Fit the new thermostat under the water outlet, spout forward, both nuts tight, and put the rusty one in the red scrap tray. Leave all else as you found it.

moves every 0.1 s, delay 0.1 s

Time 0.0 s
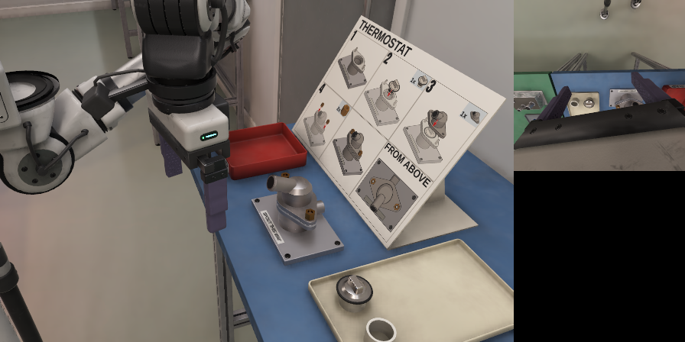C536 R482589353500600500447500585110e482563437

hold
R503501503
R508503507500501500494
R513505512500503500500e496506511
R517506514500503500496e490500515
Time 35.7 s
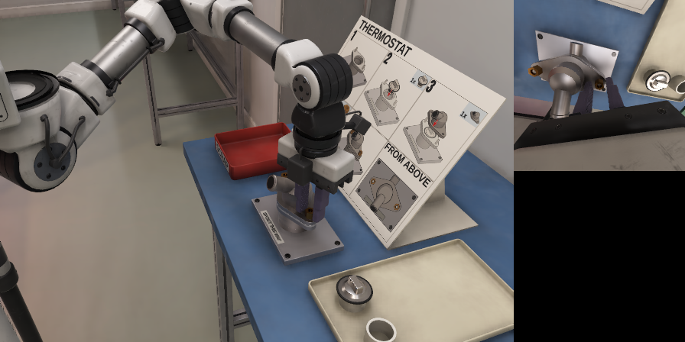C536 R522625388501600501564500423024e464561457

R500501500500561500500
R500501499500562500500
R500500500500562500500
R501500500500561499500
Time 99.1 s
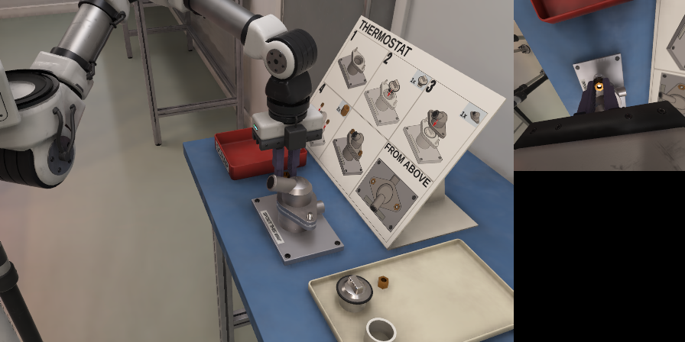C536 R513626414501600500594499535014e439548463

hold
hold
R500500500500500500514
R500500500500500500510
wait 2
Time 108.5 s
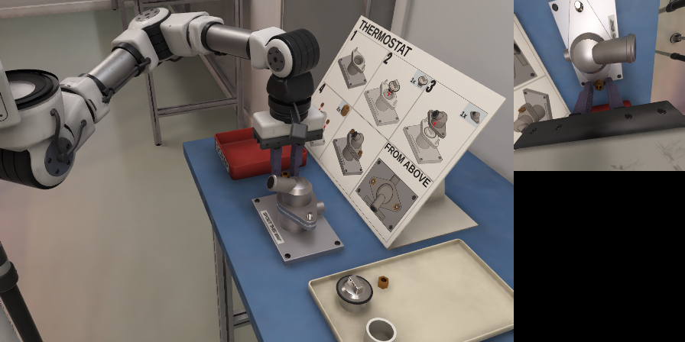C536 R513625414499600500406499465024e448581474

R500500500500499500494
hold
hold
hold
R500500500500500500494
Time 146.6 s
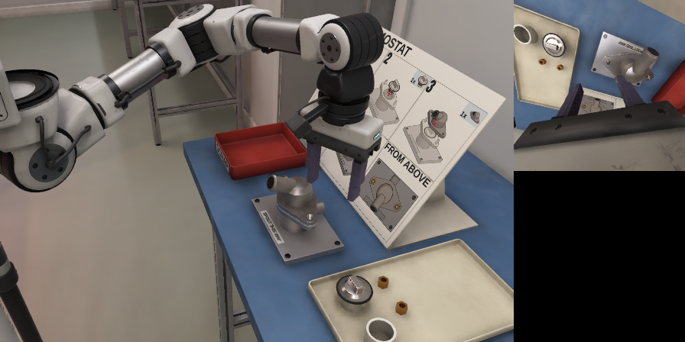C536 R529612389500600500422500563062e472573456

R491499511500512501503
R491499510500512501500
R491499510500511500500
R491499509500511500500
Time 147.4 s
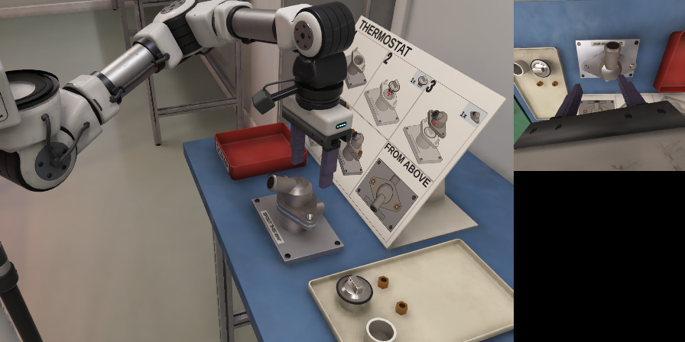C536 R522611397500600500448500585065e464573463

R494506506500508500500e490495505
R494510505500507501500
R495512504500507501500
R496513504500507500500
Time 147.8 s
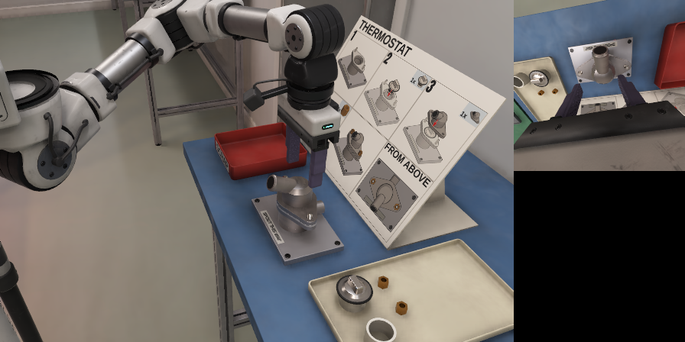C536 R519613399500600500458500591065e460572465

R496511504500505500500
R497506502500503500500
hold
R500500500
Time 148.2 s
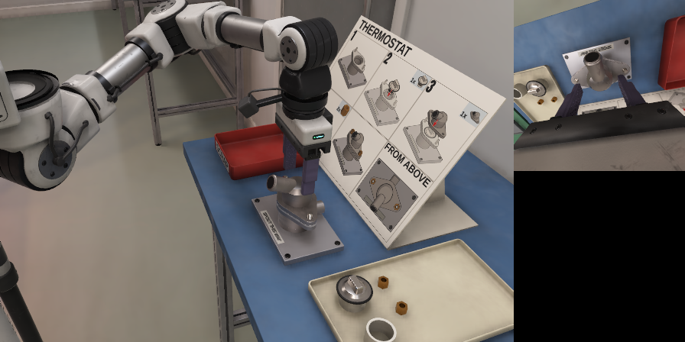C536 R517617401500600500466500594065e459575467

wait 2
R500502500
R500505500
R500506500
R500506500500500500497
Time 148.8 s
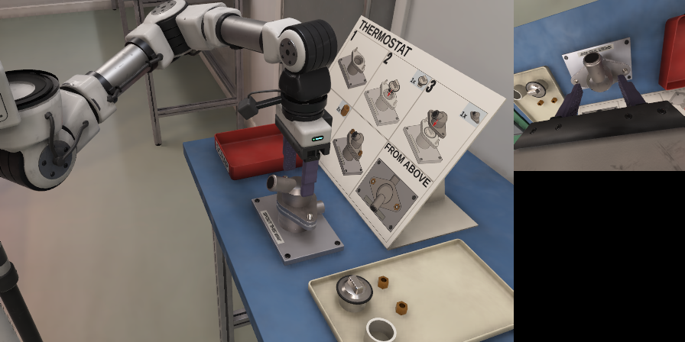C536 R517618401500600500466500594065e459576467

R500506500
R500506500
R500506501
R500506500
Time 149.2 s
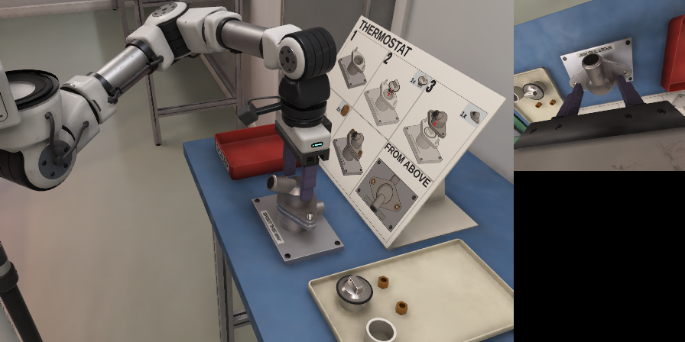C536 R517621401500600500466500594062e459577468

R500506500
R500506500
R500506500500500500497
R500505500
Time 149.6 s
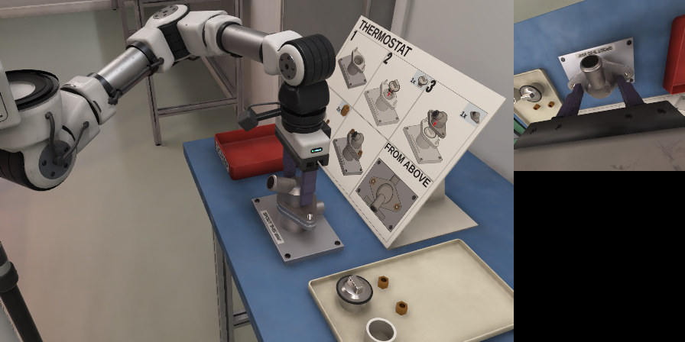C536 R517623401500600500466500594062e459578468

R500505500
R500505500
hold
hold
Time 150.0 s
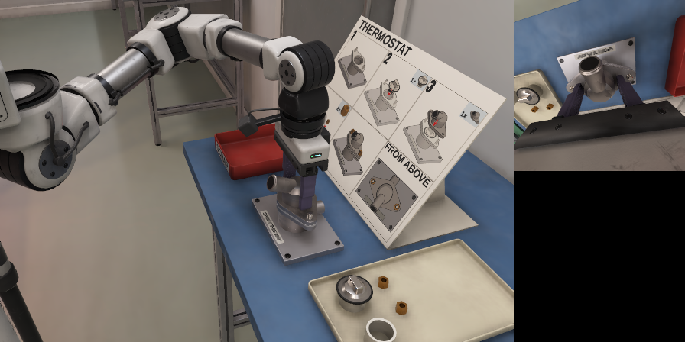C536 R517626401500600500466500594059e459579468

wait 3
R500500500500500500460
R500500500500500500460
R500500500500500500460
hold
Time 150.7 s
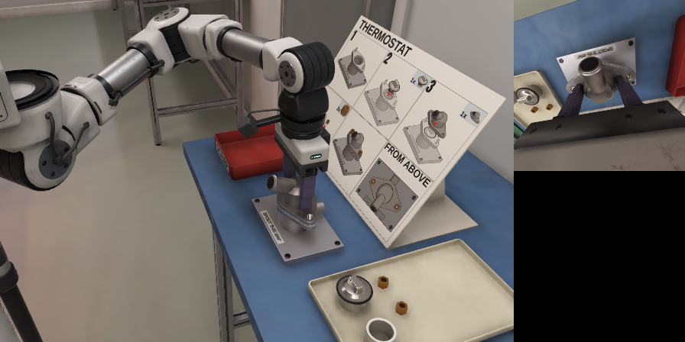C536 R517626401500600500466500594052e459579468

R500500500500500500490
R500500500500500500490
R500500500500500500490
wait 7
R500497500
R500495500
R500493501
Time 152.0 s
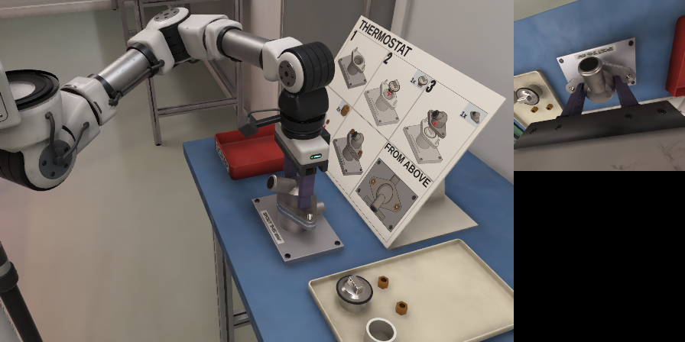C536 R517625401500600500466500594052e459579468

R500493501
R500493500
R500493499
R500493500
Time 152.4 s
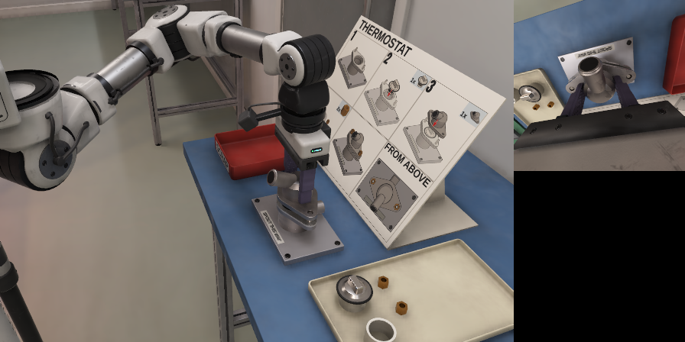C536 R518623401500600500466500594052e458578468

R500493500
R500494500
R500495499
hold
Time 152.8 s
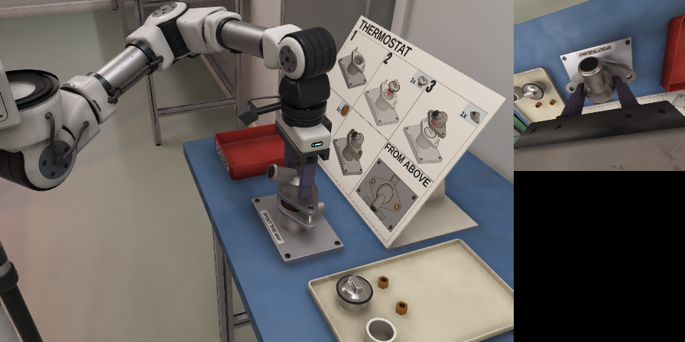C536 R517620401500600500466500594052e459576468

R500499500
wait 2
R500496500
R500491500
R500490500
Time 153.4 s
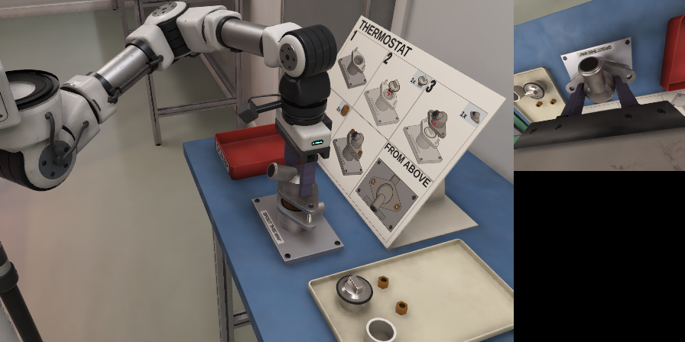C536 R518619401500600500466500594052e459576467

R501494499
R504497495
R506498491
R509498486
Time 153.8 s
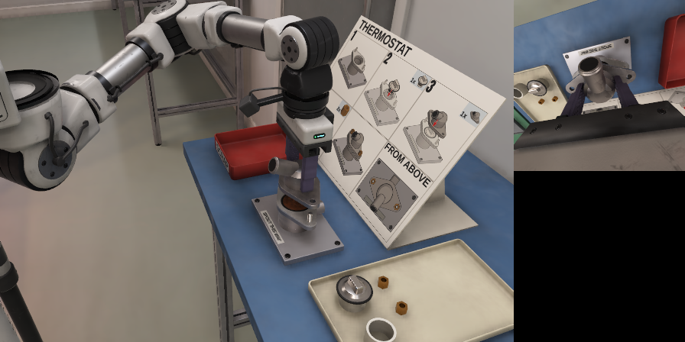C536 R518617400500600500466500594052e459575466

R513498482
R516499477
R519499474
R520499472
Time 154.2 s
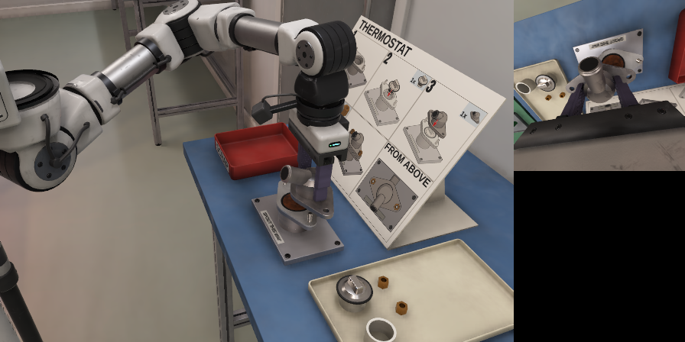C536 R525616391499600500466500594052e469573459

R521499471
R520500473
R520500476
R521501479
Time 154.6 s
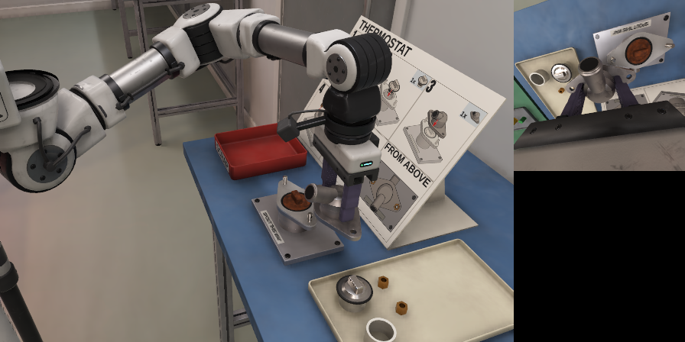C536 R532616381499600500466499594052e477573451

R522502479
R524504480
R525505480
R527506481
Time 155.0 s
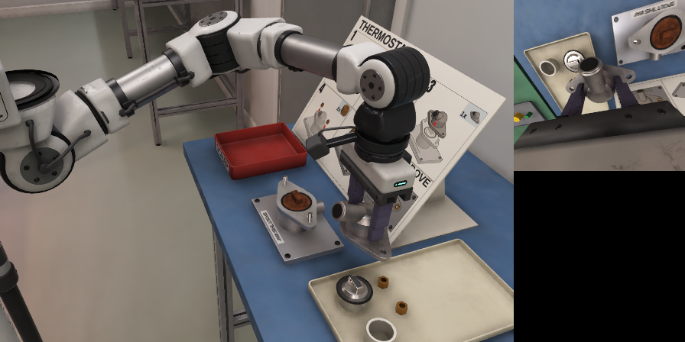C536 R542617372499600500466499594052e485573441

R527507483
R526508486
R525508488
R524509490
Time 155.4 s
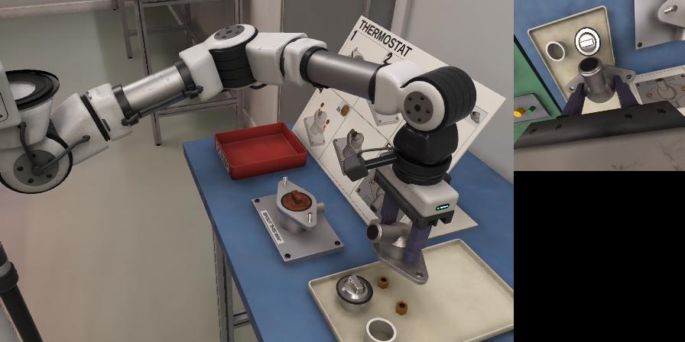C536 R553620365499600500466499594052e492575430

R521510492
R519510494
R517511496
R515513497
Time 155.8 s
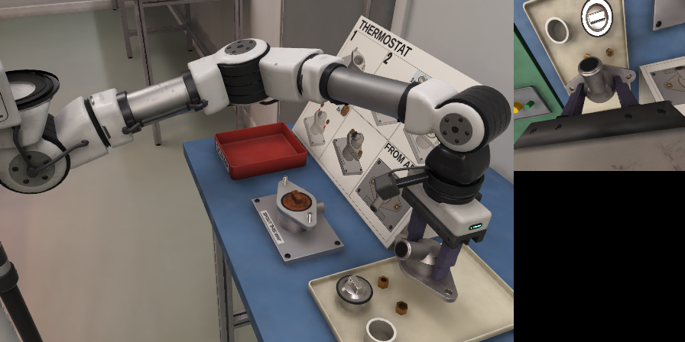C536 R563625362499600500466500594052e496578421

R514514498
R513514500
R511514500
R509514501
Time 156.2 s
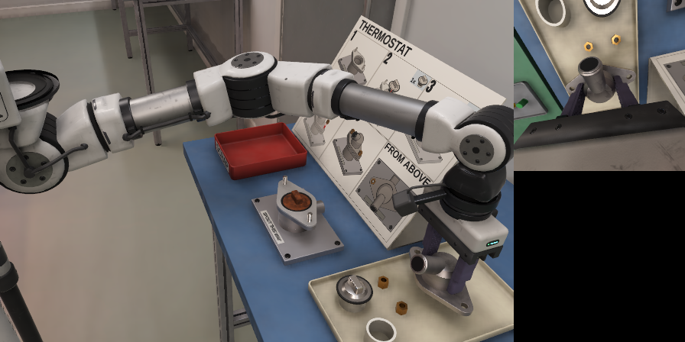C536 R569631361500600500466500594052e498582416

R508512501
R505507501
hold
R500500500
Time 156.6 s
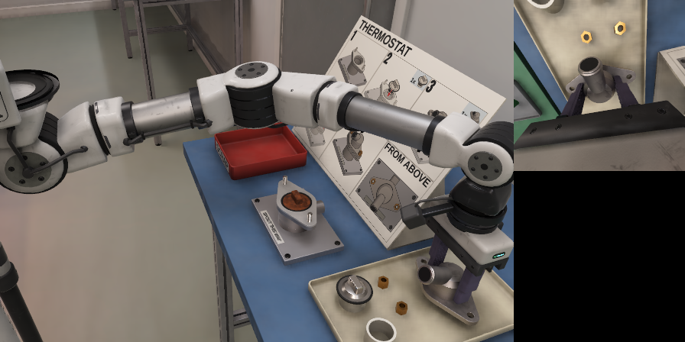C536 R572636361500600500466500594052e499585414

hold
hold
R500500500
R500502500
R500504500
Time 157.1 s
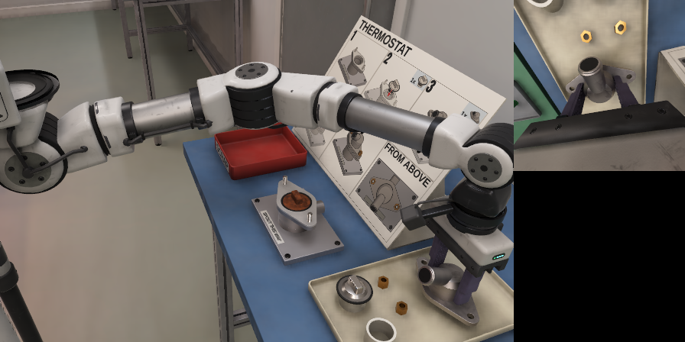C536 R572636361500600500466500594052e499585414

R500504500
R500503500
R500502500
hold
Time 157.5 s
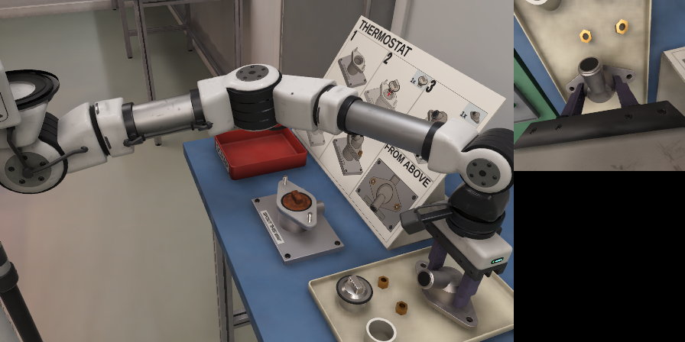C536 R572638361500600500466500594052e499586415

R499500500
R499500500
hold
R500501500
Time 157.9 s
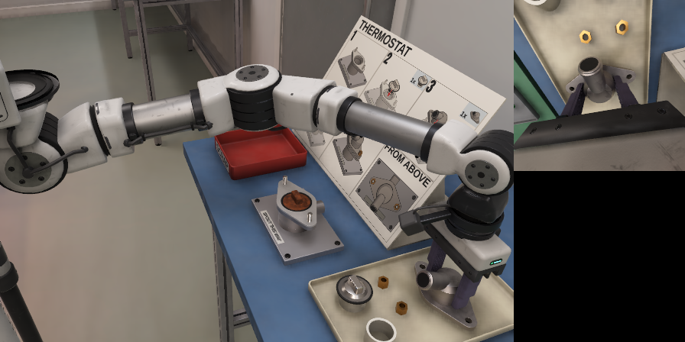C536 R572639361500600500466500594052e499586415

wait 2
R500500500
hold
R500501500
R500501500
R500499500
hold
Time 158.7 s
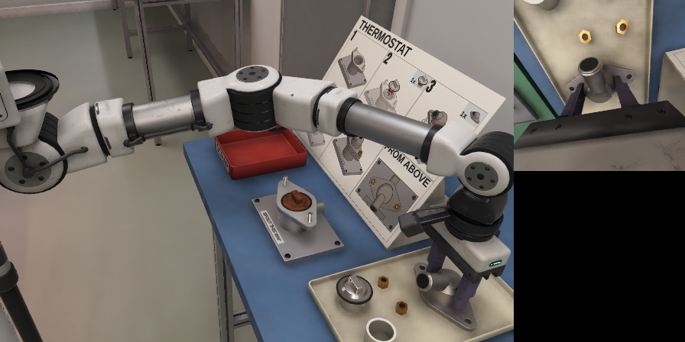C536 R572639361500600500466500594052e499586415

hold
hold
hold
hold
R500499500500500500514
R500500500500500500512
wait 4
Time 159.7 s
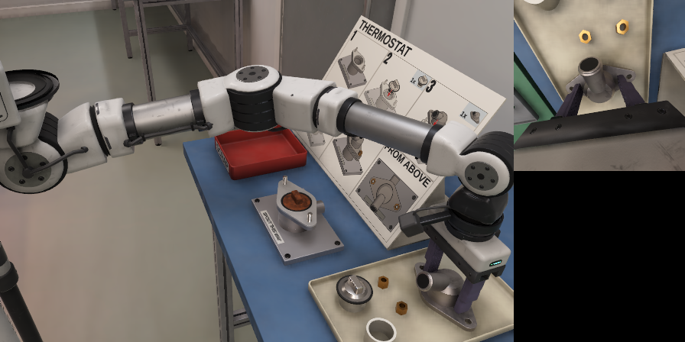C536 R572639361500600500466500594064e499586415

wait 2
R500493500
R500485500
R500480500
R500480501
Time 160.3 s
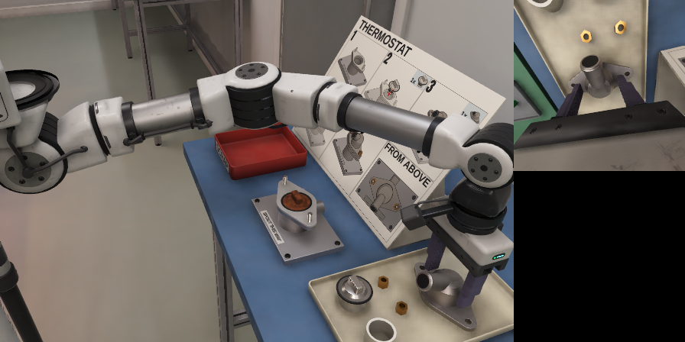C536 R572635361500600500466500594064e499585414

R499480501499499500500
R498479501499498500500
R493479502500494500500
R487479503500490500496
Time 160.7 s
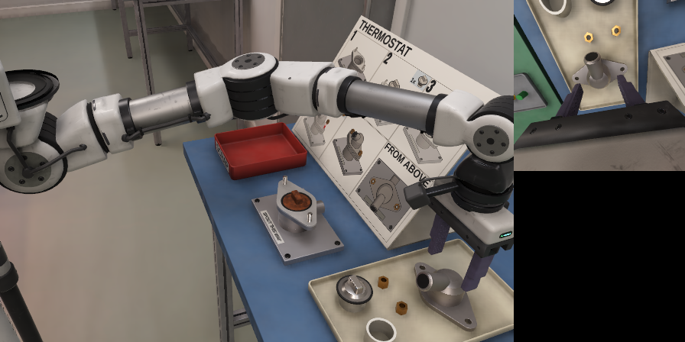C536 R571625362500600499462500593064e498579415

R481483506500486500500
R479487508500484500493
R480492509500484500500
R480495510500485501496
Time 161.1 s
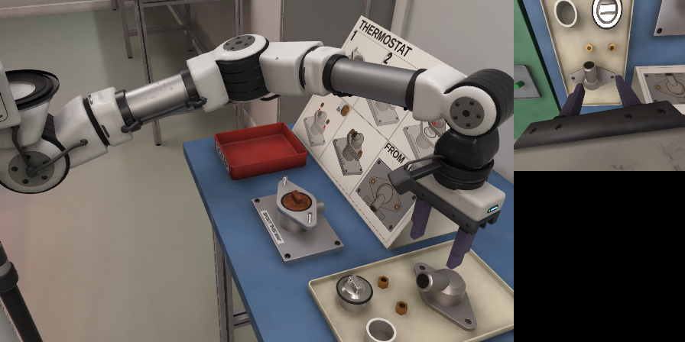C536 R562619365501600500443501582057e494575423

R480496512500485501500
R479496513500484501496
R478496514500483500500
R478497515500483500495
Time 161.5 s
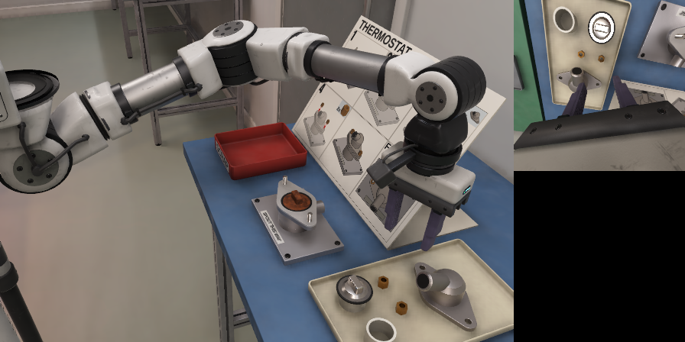C536 R555618369500600500427500569049e491573430

R478498517500484501500
R478498517500484501496
R478497517500483500500
R478497518500483500496
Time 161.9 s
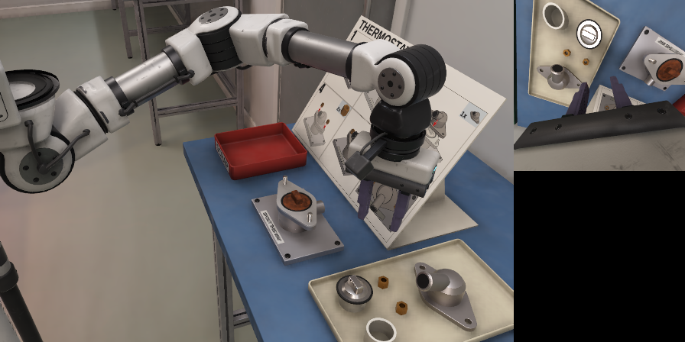C536 R545617376500600500413500549040e484571440

R478499519500483501500
R479499518500483501496
R480499517500484500500
R481499517500484500500
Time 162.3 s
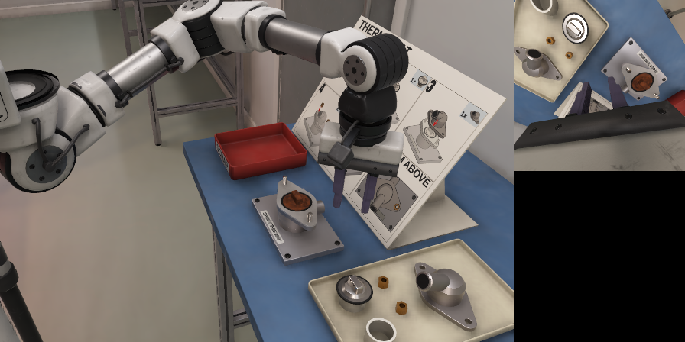C536 R535616385501600500403501523032e474567451

R482500517499485501500
R483501516500485501495
R485502514500485500500
R486503513500486500500
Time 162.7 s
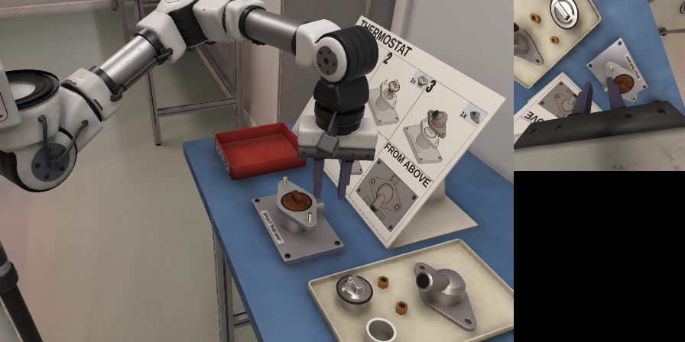C536 R528617391500600500400500503027e468566456

R486505513500487501500e488506513
R487506513500487501497e491514514
R488507511500488500500e490512513
R490507511500489500500
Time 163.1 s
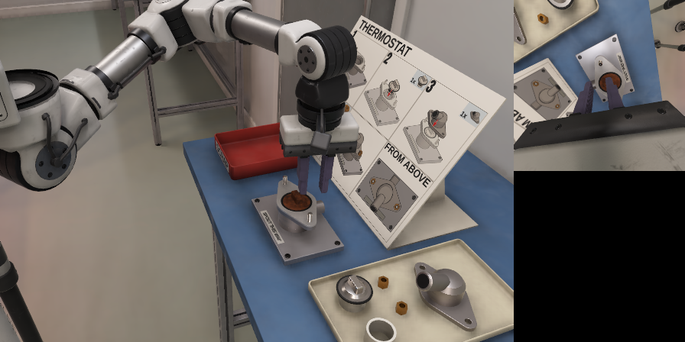C536 R522619396500600500402500482024e461569463

R491507509500490500500
R491507508500491500500
R493506507500493500500
R494505506500494500500
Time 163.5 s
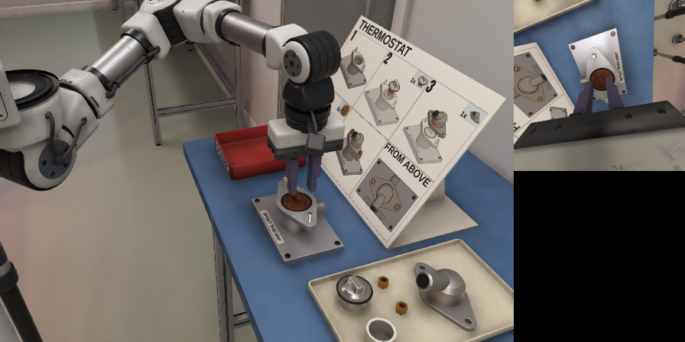C536 R519622400501600500405500470024e458569466

R496503504500496501500
hold
R500500500500500500500
hold
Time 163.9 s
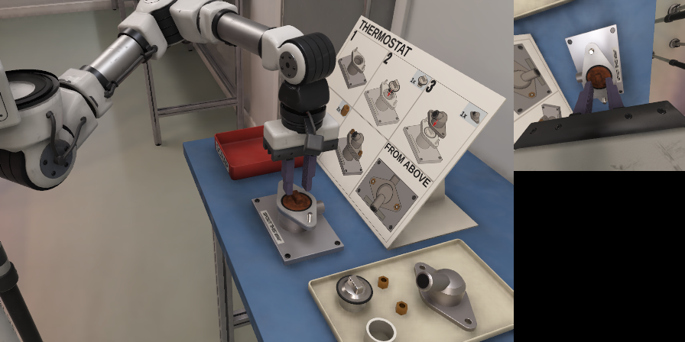C536 R517623401500600500406500465024e456569467

R500500500500500500496
R500502500
R500505500
R500506500
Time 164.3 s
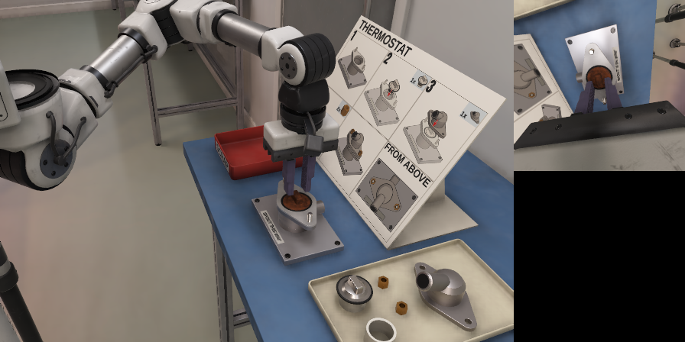C536 R518623401500600500406500465020e456570467

R501506500
R501506500
R500506500
R500506500
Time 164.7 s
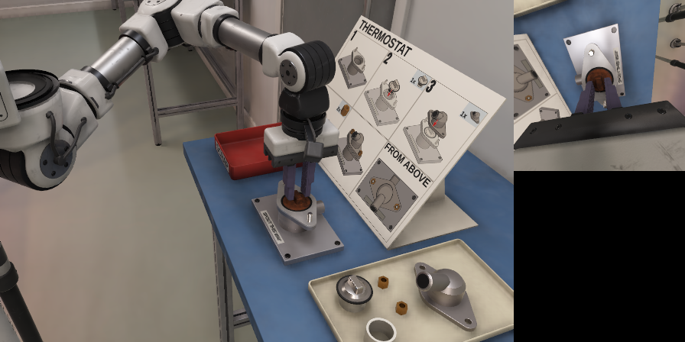C536 R518626401500600500406500465020e456571467

R500505500
hold
hold
hold
R500500500500500500480
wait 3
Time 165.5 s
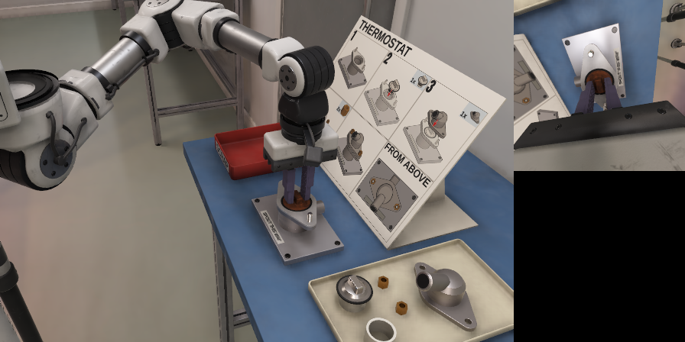C536 R518627401500600500406500465020e456571467

hold
hold
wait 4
R500499500
R500497500
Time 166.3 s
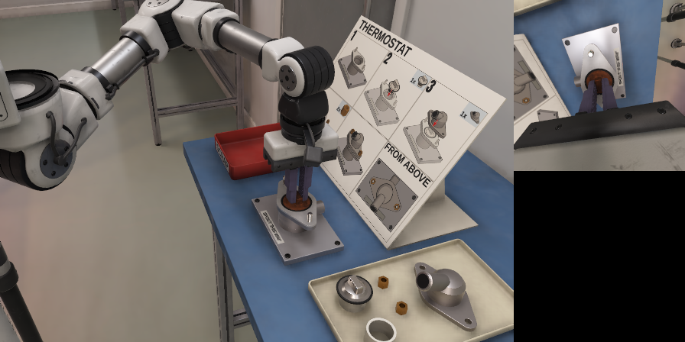C536 R518627401500600500406500465011e456571467

R500494500
R499493500
R500494500
R500494500
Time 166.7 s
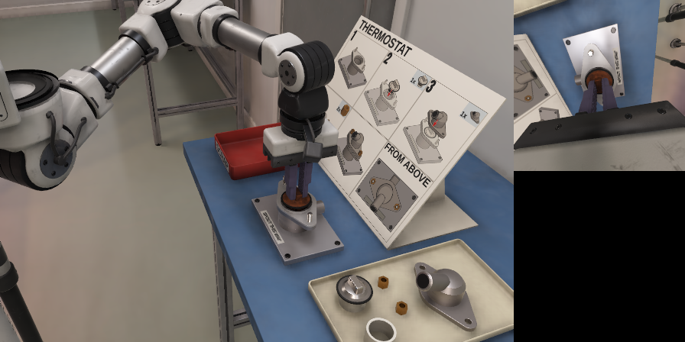C536 R517625401500600500406500465011e456571467

R500494500
R500494500
R500494500
R500494500
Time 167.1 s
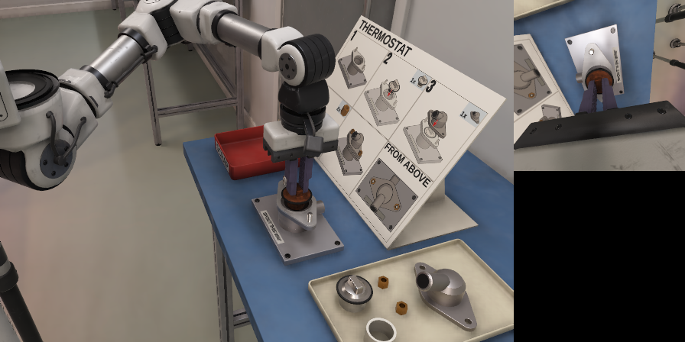C536 R518622401500600500406500465011e456569467

R500494500
R500494500
R500494500
R500494500
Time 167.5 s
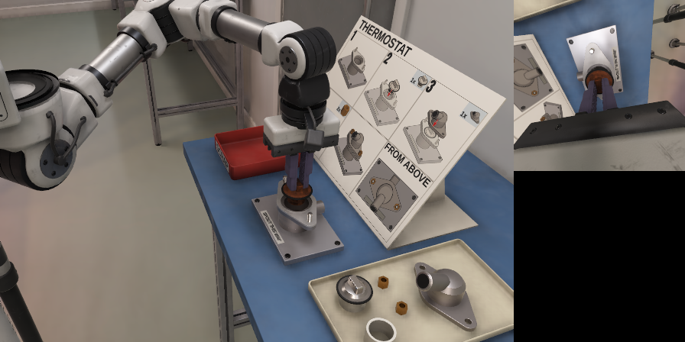C536 R518620401500600500406500465011e455568467

R500495500
hold
hold
R500493500
